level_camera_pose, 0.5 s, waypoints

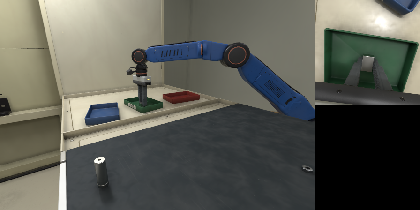R -94 268 886, 0 100 0, -61 0 79, 30. Camera 970, 0 30 95, 100 2 0
R477567471500600500439500579030

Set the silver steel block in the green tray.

R477567471500600500439500579056
